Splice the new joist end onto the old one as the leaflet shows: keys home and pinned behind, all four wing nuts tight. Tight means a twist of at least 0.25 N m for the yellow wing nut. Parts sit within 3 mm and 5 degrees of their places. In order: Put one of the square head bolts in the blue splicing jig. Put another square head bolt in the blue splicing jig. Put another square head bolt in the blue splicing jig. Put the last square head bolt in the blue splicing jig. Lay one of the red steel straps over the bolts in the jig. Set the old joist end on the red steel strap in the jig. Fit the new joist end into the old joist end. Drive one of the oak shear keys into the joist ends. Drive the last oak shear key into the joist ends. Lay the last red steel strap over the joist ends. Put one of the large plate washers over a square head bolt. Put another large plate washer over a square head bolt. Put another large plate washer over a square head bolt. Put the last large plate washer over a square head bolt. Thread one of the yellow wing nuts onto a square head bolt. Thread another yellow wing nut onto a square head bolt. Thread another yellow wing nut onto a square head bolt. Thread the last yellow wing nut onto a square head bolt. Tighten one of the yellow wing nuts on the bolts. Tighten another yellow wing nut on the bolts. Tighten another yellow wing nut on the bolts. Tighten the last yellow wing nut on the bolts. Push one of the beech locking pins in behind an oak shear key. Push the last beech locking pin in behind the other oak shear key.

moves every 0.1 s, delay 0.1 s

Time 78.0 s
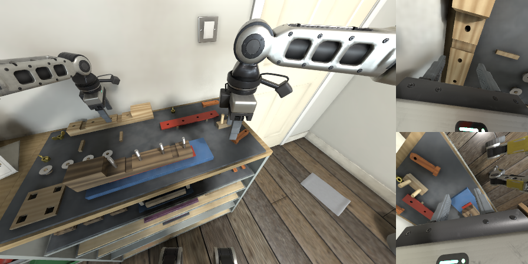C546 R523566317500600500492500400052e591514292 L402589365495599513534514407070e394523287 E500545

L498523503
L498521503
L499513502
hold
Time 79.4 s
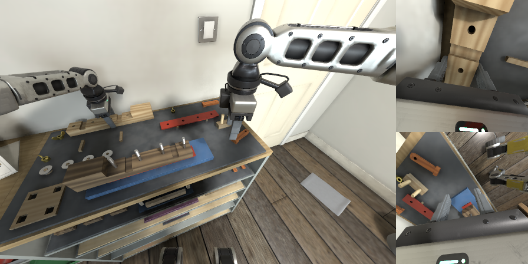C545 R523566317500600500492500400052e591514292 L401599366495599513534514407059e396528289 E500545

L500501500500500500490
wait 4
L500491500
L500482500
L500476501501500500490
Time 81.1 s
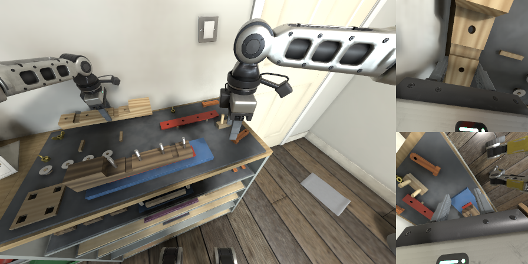C546 R523566317500600500492500400052e591514292 L401589366495599513533514407056e396524288 E500545

R497483509498517517500 L506469499e499485497
R497482513496524526500 L519458495e499476495
R496484516493528531533 L532457490
R496484518488530533500 L548463486500500499500
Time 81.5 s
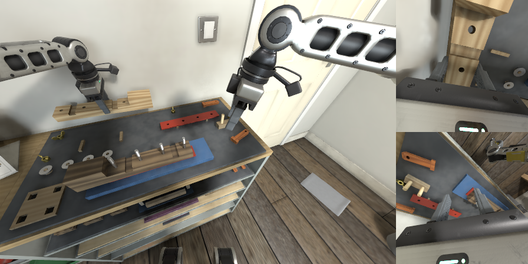C546 R522560321472596499467490406052e598517288 L406576365495599513534514407056e395518287 E500545

R497484518485529534500 L558471483500499498500
R497484518481526534500 L562474481500497494500e505484499
R498484518478523533500 L561473479500493489500e503486498
R498483518476520533500 L559475480499488481500e499493497
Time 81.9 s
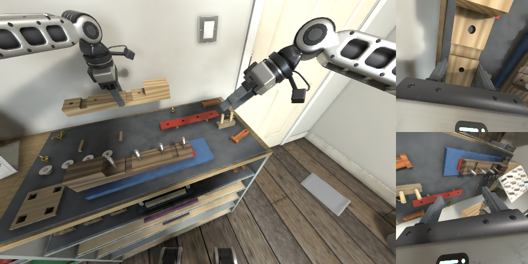C546 R520553329429570499448447433085e608527280 L430563357500599513538512408056e396510286 E500545

R499482518474518533500 L557477482497485474500e496499497
R499482518471514533500 L550479484495483471500e491505494
R497482517470510533500e493536500 L543481485493483471500e489507492
R486484515474506529500e484543506 L539483487491483470500
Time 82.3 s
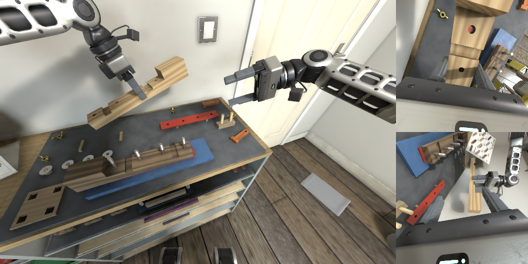C546 R520546337404528500473407475085e611537276 L453554349532594512558490419056e395509284 E500545

R476487512479503522500e477541510 L538483488490483470500
R472491506488501513500e478530510 L536482488488484471500
R475497501e483518508 L535479488487486471500
R485499499500500501500 L534479489486488471500
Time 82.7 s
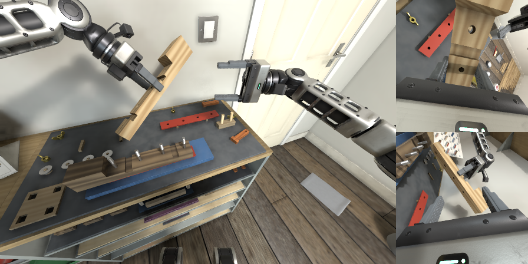C546 R511541342400500501500400500085e603553280 L469547343565575509564452440056e390513281 E500545

L533480490484489471500
L534481492483490471500
L535481492482491471500e500528504
Re500500500 L533482490481494472500e502537505
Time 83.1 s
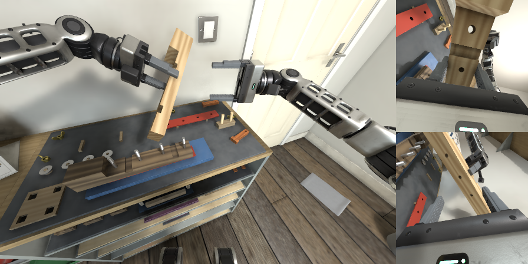C546 R508541342400500501500400500085e600555281 L484539339589544507544417465056e388521280 E500545

L531484489481496472500e505544505
L530493490482497473500e510553504
L526505491484499477500e514556502
L514516495490500486500e512547497
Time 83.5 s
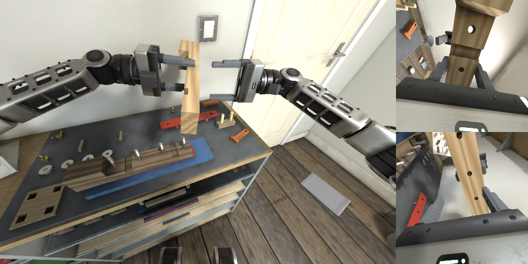C546 R508541341400500501500400500085e600555281 L497534334600508505508401494056e390539282 E500545

L504522498e507531495
L499515500e503515496
hold
hold
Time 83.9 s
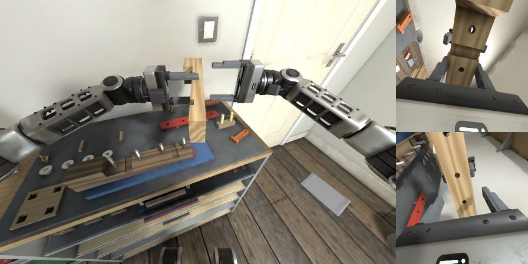C546 R508541341400500501500400500085e600555281 L499541333600500505500400500056e393553281 E500545

hold
hold
R491501499e495505502
R483502499e489509505
R479501500e487508506
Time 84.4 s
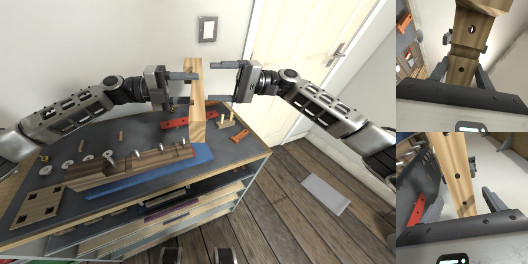C546 R506541341400500500500400500085e600555281 L499541333600501505501400499056e393553281 E500545

R480500501
R481501500
R483501500
R490501499
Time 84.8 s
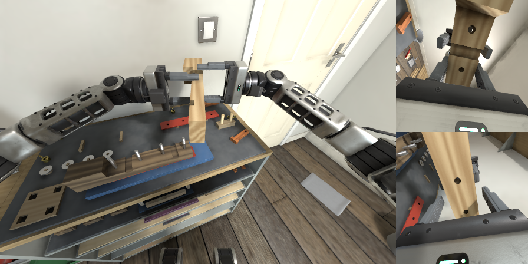C546 R497542342400500500500400500085e594558284 L499542333600501505501400500056e393553281 E500545

hold
hold
hold
R500499500500500500460
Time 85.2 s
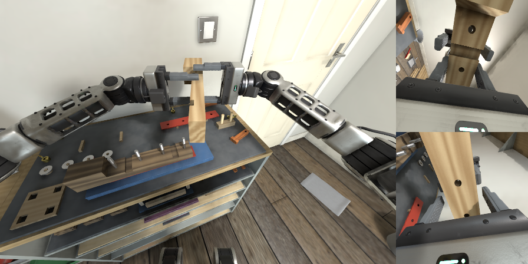C546 R496542341400500501500400500085e593558285 L499542333600501505501400500056e393553281 E500545

R500499500500500500460
R500500500500500500460
R500501500500500500460
R500501500500500500490
R500501500500500499490
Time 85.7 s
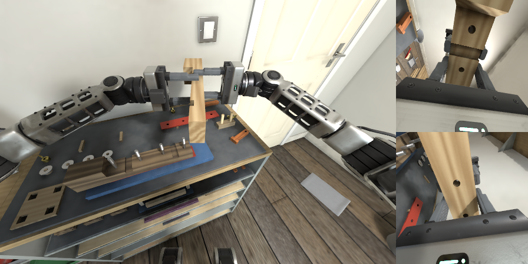C546 R496542341400500501500400500056e593558285 L499542333600501505501400500056e393553281 E500545

R500500500500500499490
hold
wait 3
R500501500 L500499500501500500524
hold
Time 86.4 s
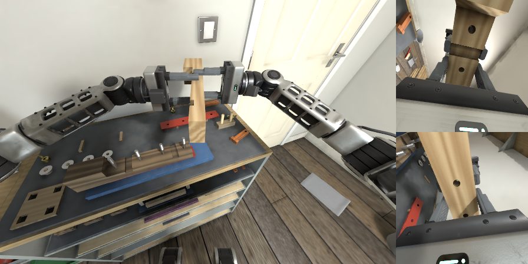C546 R496542341400500500500400500056e593558285 L499542333600501505501400500056e393553281 E500545

L501501499500500500500
hold
hold
hold
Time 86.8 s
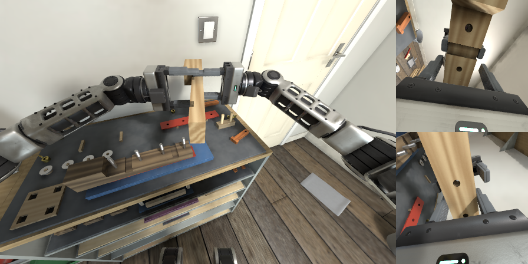C546 R496542342400501501499400500056e593558285 L499541333600500505500400499080e394553281 E500545

R497496496495501494500 L488497499e495503494
R493495492489501487500 L474492498e491507487
R488503488485502480500 L459488498503500503500e485503482
R487513486482504476500 L451488499507500507468e480490482
